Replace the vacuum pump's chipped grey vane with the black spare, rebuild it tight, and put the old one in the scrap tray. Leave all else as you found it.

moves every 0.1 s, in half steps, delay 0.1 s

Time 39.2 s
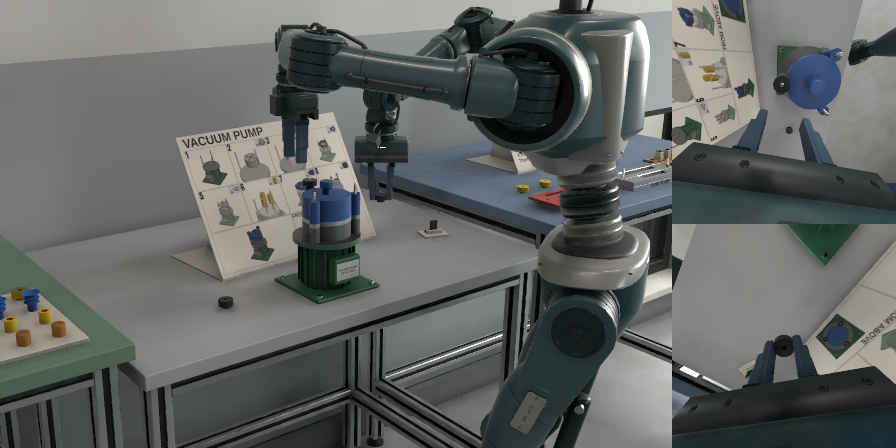C518 R525635707500600500400500505025e578549751 L485600667500600500541500409046e495545591

R500586502500536500500e481540489 L528518528500530500500
R498584500502534502500e483542489 L513532513500524500500
R500576500502526502500e487544489 L504526502500514500500
R500564500500518500500e489538489 L500510500
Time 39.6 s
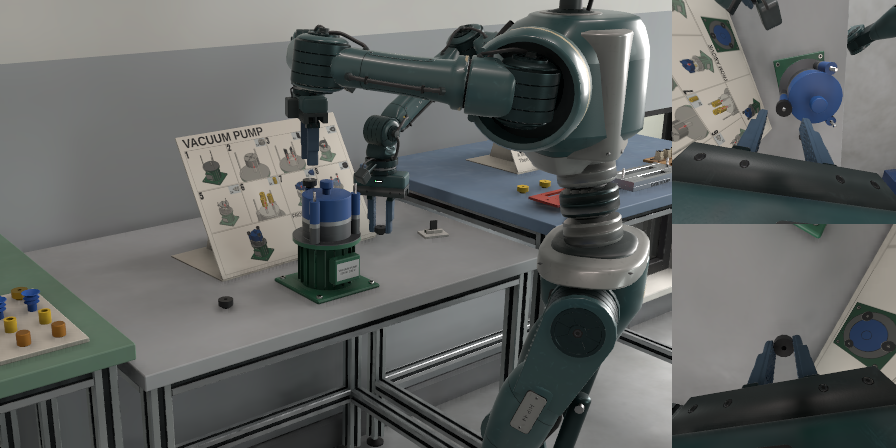C518 R525653708500600500405500531025e575558750 L490604672500600500521500402046e496546597

R500544500e491524491
R500526500500502502521
R500512500
hold
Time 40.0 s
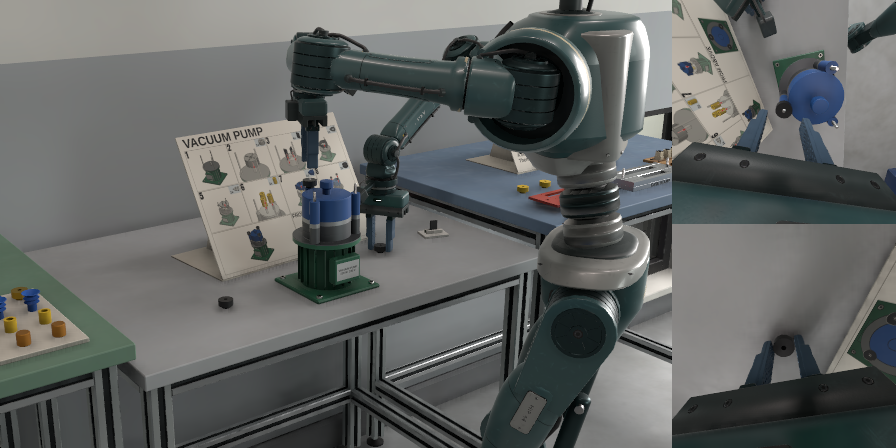C518 R525662708500600500407500537034e573564748 L490605672500600500521500402046e496547597

hold
hold
hold
R500484500 L500514500500514498500
R500468500 L500528502500526498500
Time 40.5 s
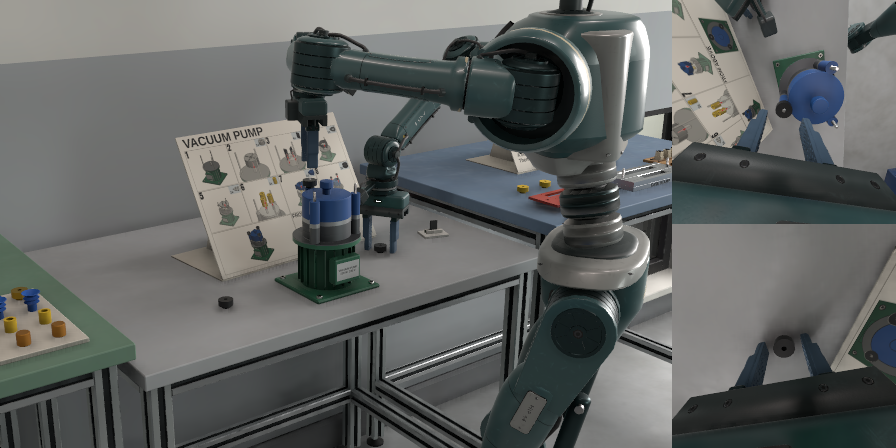C518 R525662708500600500407500537046e573564748 L490605672500600500521500402046e496547597

R500456500 L500536500500532500500
R500452500 L502534500500534502500
R500458500 L500532500500530500500
R500472500 L500526500500526500500
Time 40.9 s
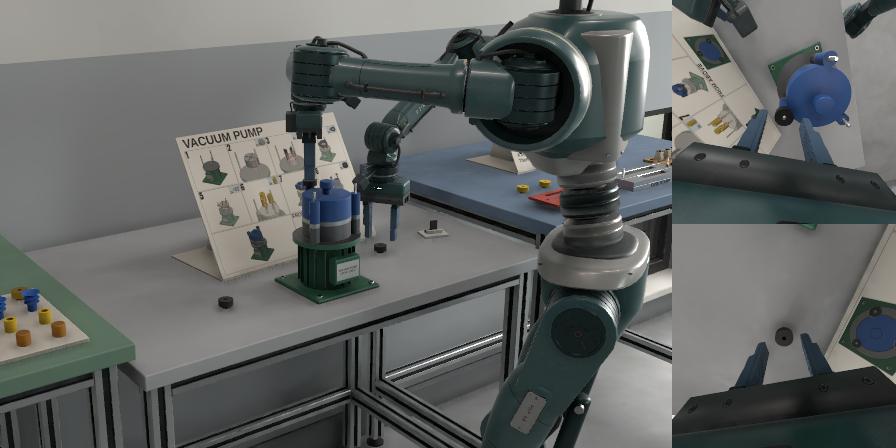C518 R525653708499600500407499537046e575560750 L490612672500600500499500400046e495551597

R500486500 L500516500500516500500
R500496500 L500504500500506500500
L500500500
L500500500500500500460
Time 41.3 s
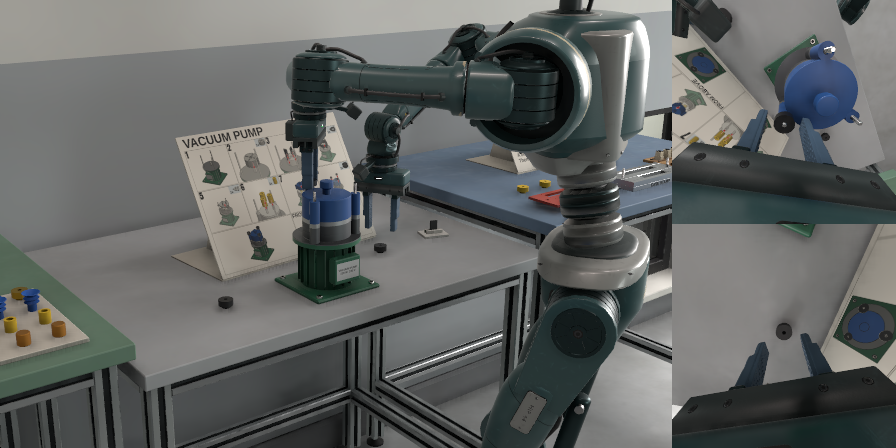C518 R525649708500600500407500537046e576558750 L490615672500600500486500401046e495553597

L500500500500500500460
L500500500500500500460
L500500500500500500464
hold
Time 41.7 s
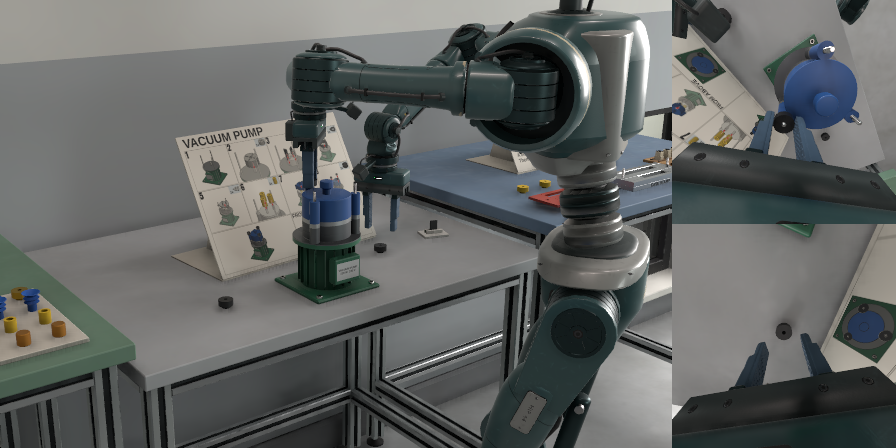C518 R525649708500600500407500537046e576558750 L490615672500600500486500401027e495553597

hold
L500500502500492500500
L500500502500454500500e502490502
Re496496498 L500500502500412500500
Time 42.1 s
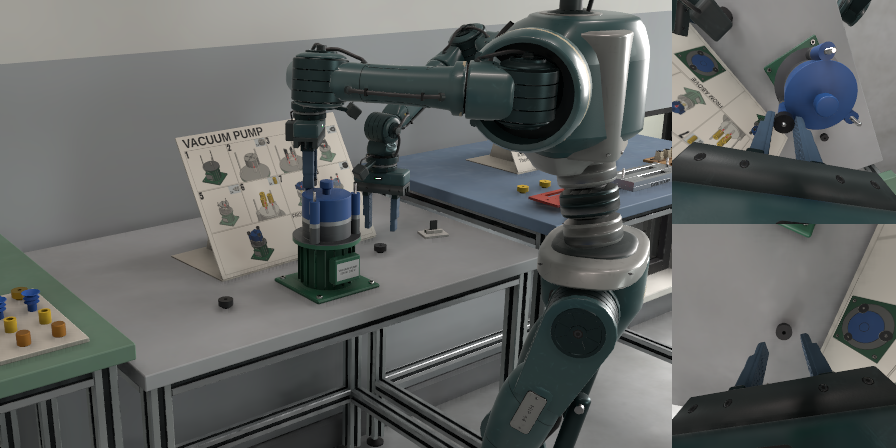C518 R525650708500600500407500537046e576558750 L490615672500600500492500400027e495553597

L500500502500392500500e500496498
L500500500500388500500
L500500500500386500500
L500500500500386502500
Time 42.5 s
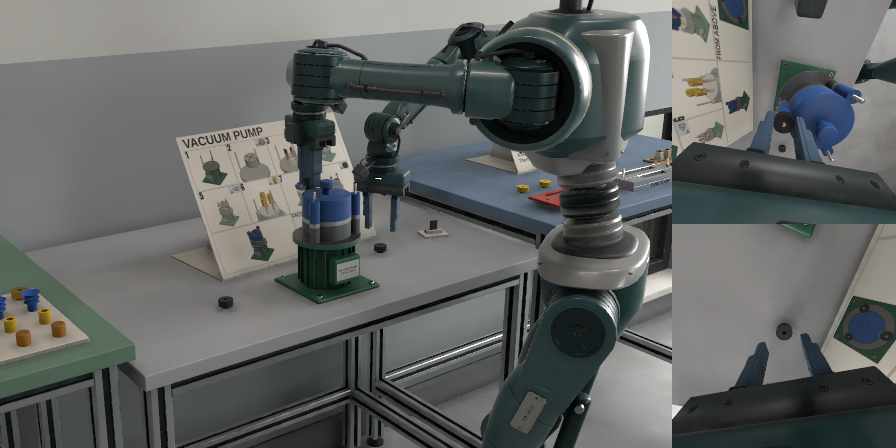C518 R525650708500600500407500537046e575557750 L490615672501600500565500424027e496551598

L500498500500388502500
L500498500500388500500
L500498500500388502500
L500498500500396502500
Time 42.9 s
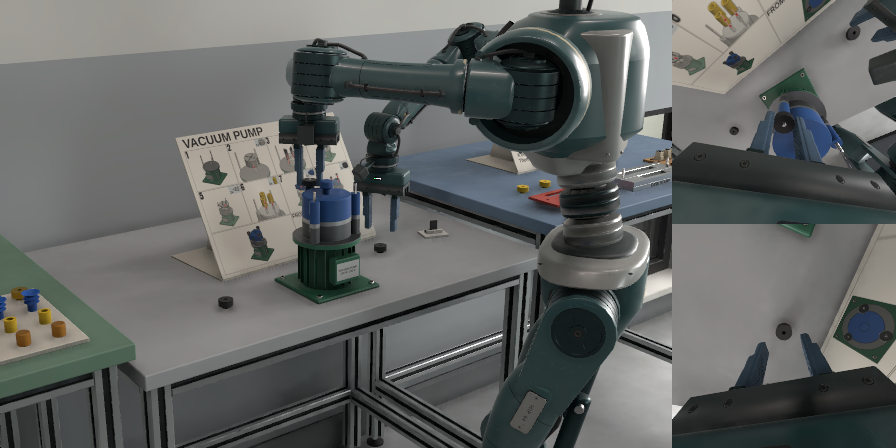C518 R525650708500600500407500537046e575557750 L490615672501600500600499497027e496551598

L500498500500436502500
L500498500500476502500
hold
hold
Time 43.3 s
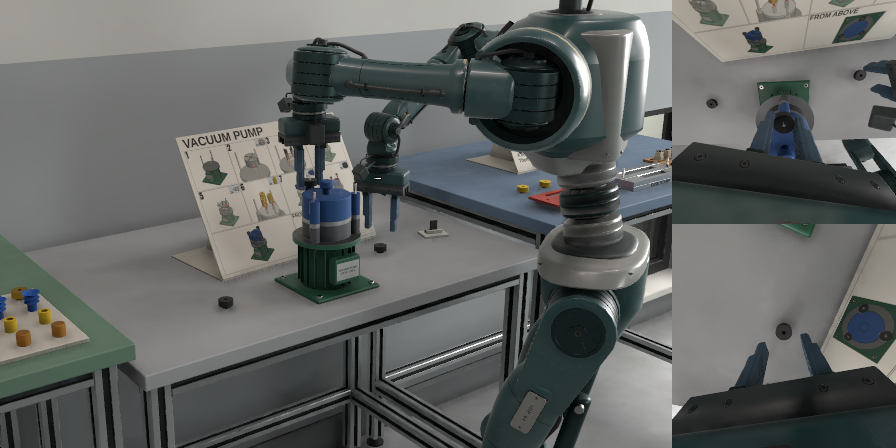C518 R525650708500600500407500537046e575557750 L490615672501600500593499536027e496550598

hold
hold
L502498500
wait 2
L502498500500500502510
L502498500500500502509
L500498500
hold
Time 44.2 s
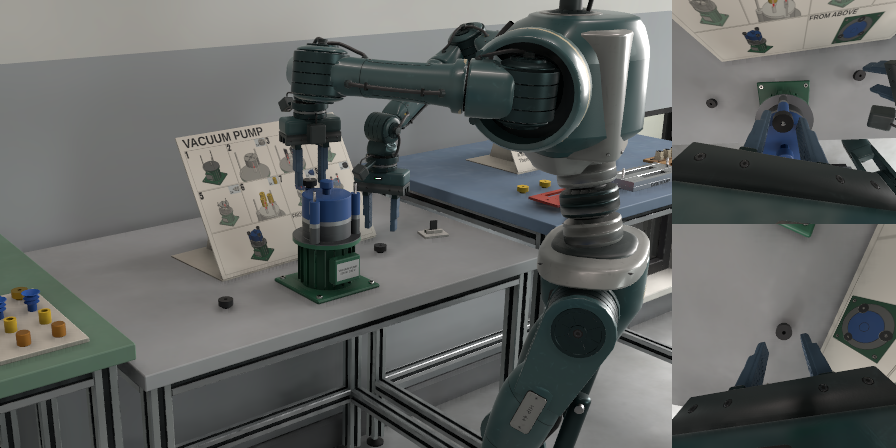C518 R525649708500600500407500537046e575557750 L491615672500600500593500536036e496550597

L494500506
L483500515
L476500520
L477500516
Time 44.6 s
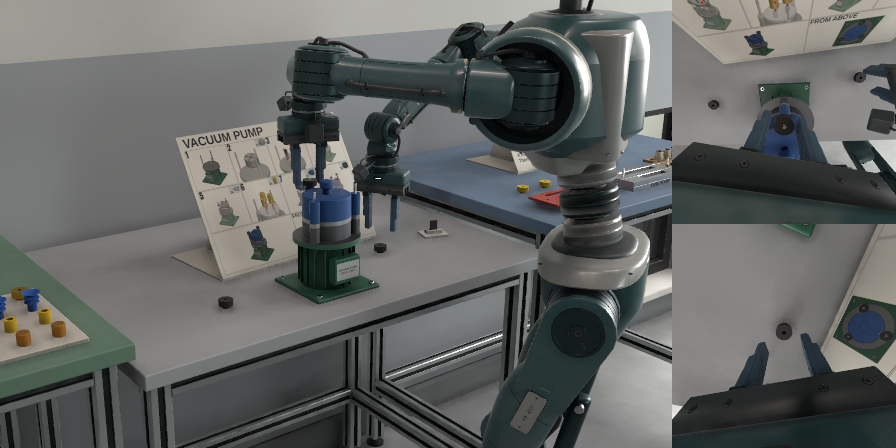C518 R525650708500600500407500537046e575557750 L489615674500600500593500536036e496550599

L469500506500500500500
L465500491
L467500480
L476500474
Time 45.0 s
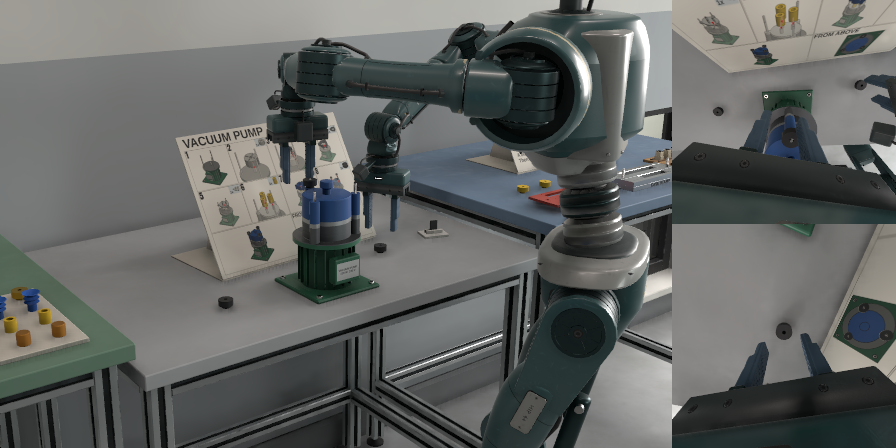C518 R525650708500600500407500537046e575557750 L483615676500600500593499536036e497551602

L490500471
L502500466e492490471
L515500465
L518500467
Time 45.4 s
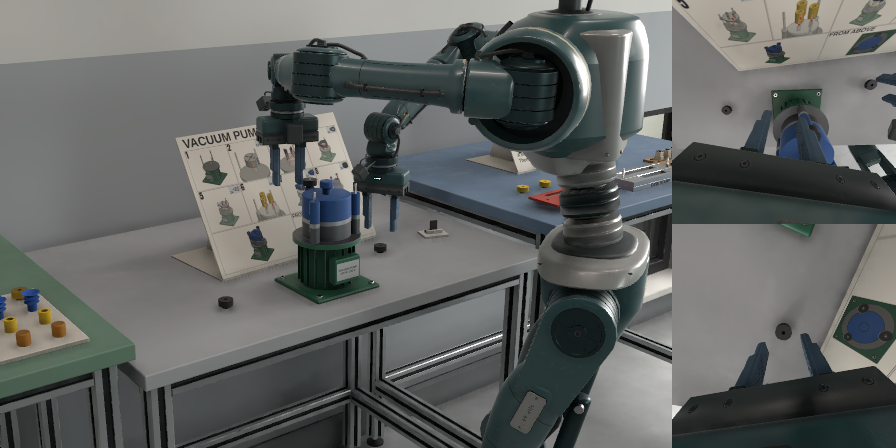C518 R525650708500600500407500537046e575557750 L479614671500600501593500536035e495550597

L520500473
L525500482
L531500494
L538500507
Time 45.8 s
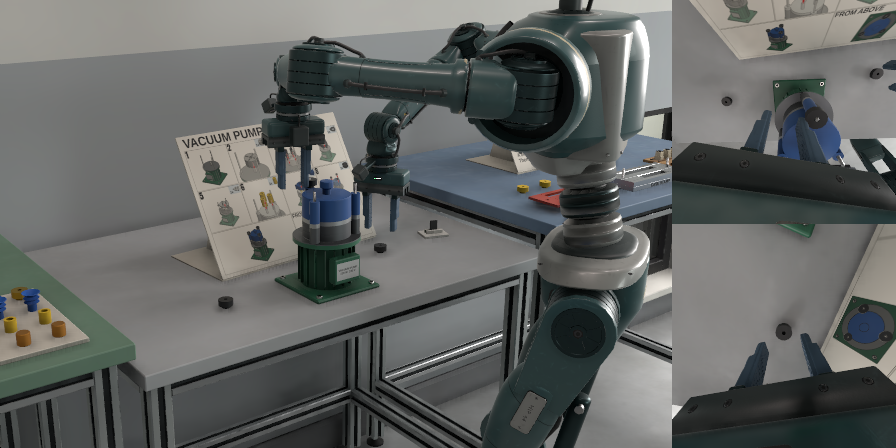C518 R525650708500600500407500537046e575557750 L483614665499600500593500536035e494549591

L535500517
L526500524
L512500531
L497500536
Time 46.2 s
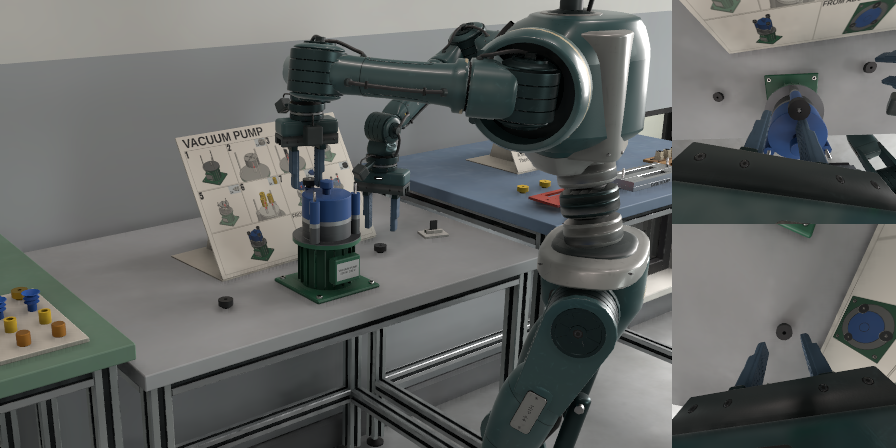C518 R525649708500600500407500537046e575557750 L489614666500600499593500536036e495549592

L487500535
L486500531
L482500527
L479500518
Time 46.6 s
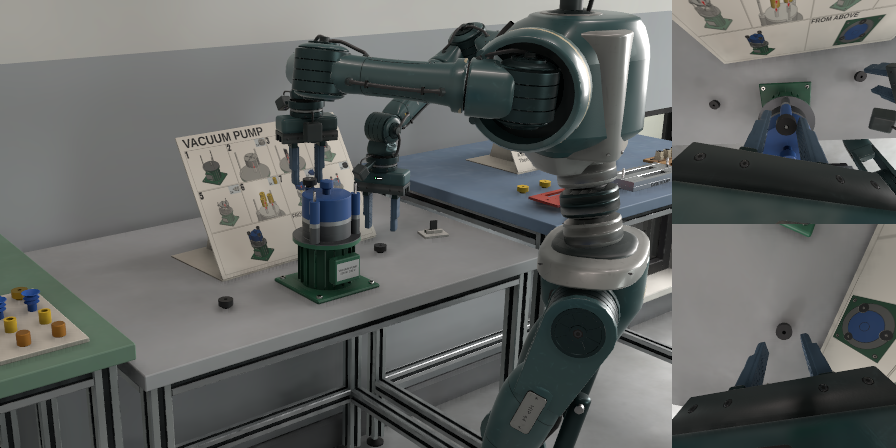C518 R525650708500600500407500537046e575557750 L488614674501600500593500535036e496550599

L471500506
L467500492
L467500482
L476500474
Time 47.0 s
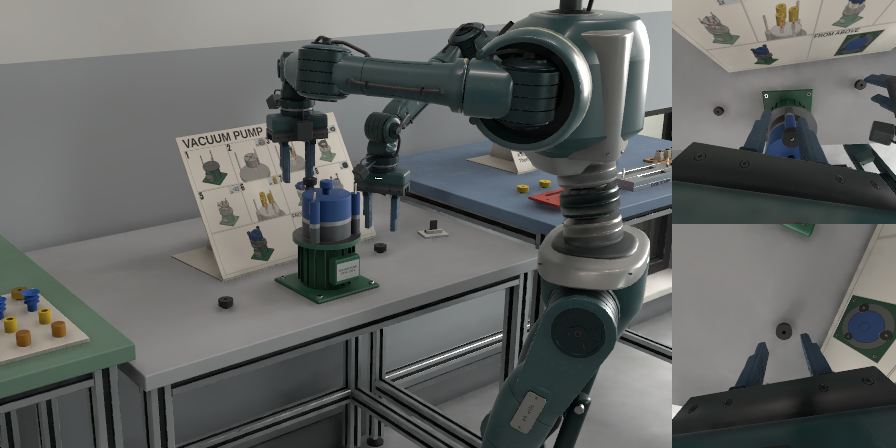C518 R525650708500600500407500537046e575557750 L483614676501600500593499536036e497550602

L490500469
L504502466
L514502467
L518502469
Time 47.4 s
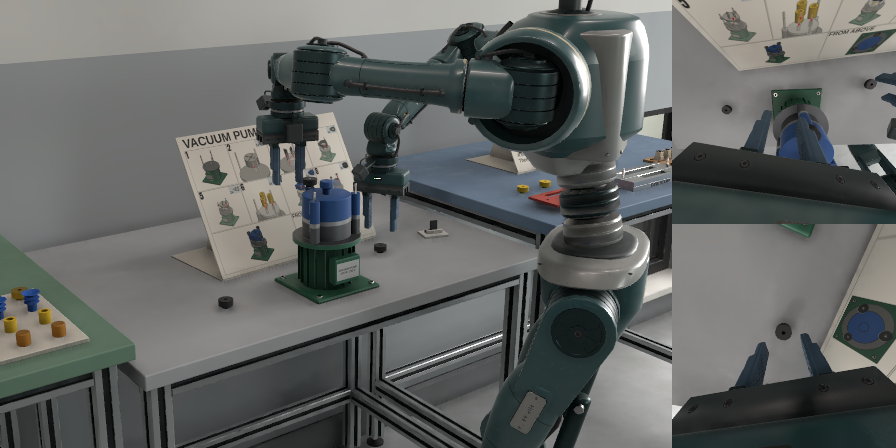C518 R525650708500600500407500537046e575557750 L480614671500600501593500536035e495550597

L520502473
L525502482
L533502492
L540502505
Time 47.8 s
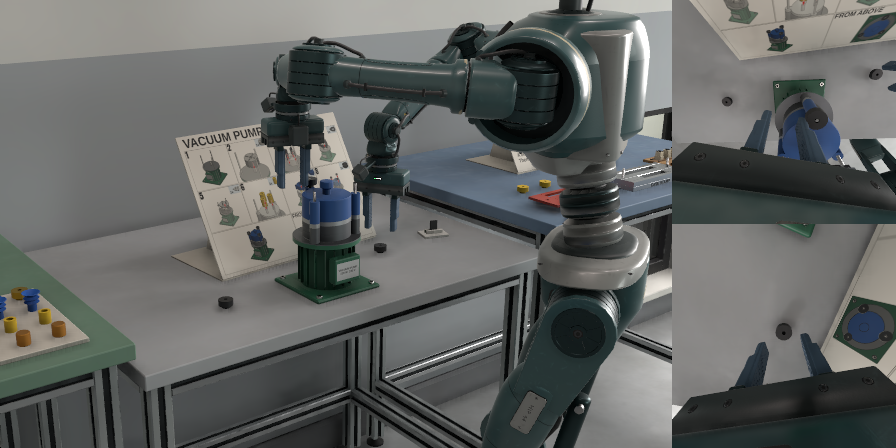C518 R525650708500600500407500537046e575557750 L483614665499600500593500536035e494549591

L537502517
L526500524
L512500531
L498500534
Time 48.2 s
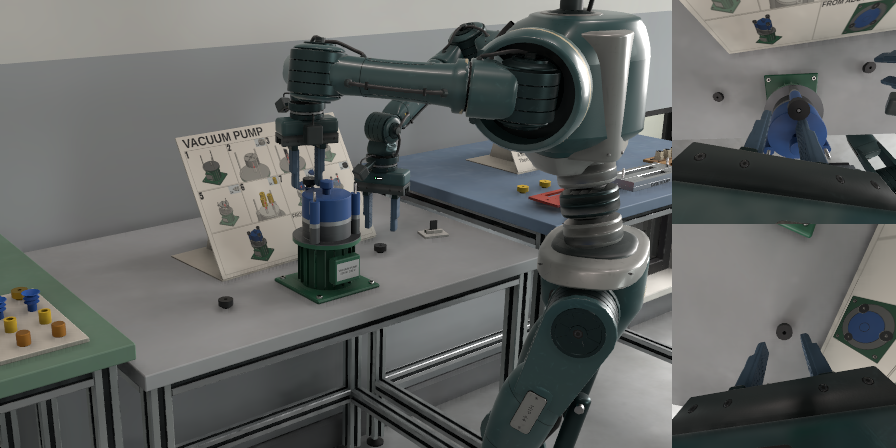C518 R525649708500600500407500537046e575557750 L490614666500600499593500536036e495549592

L488500533
L486502531
L482500527
L481500519
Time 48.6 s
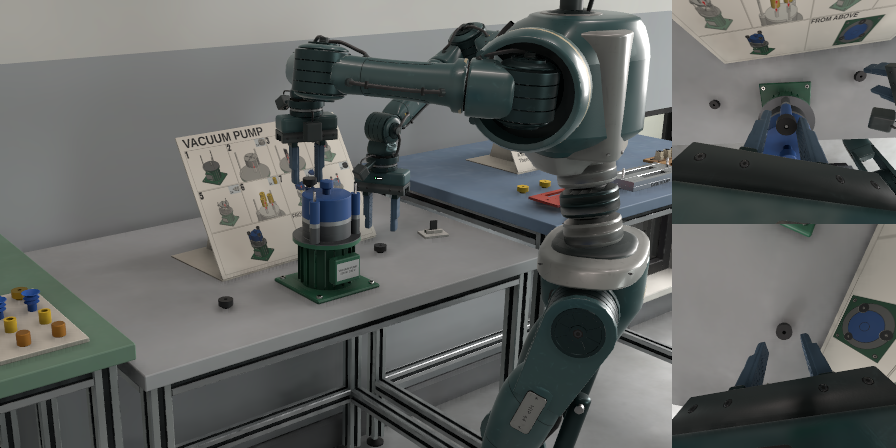C518 R525649708500600500407500537046e575557750 L488614674501600500593500535036e496550599

L471500506
L464500493
L467500482
L478500474
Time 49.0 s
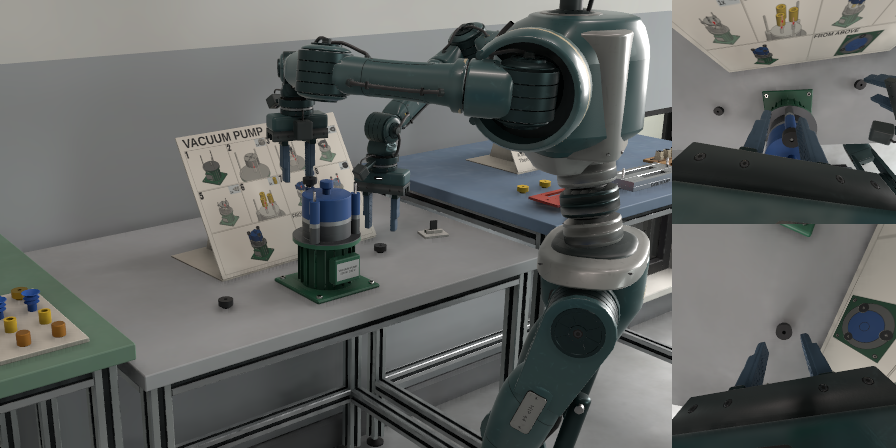C518 R525650708500600500407500537046e575557750 L483614676501600500593499536036e497551602

L492500471
L504500466
L514502467
L518502469
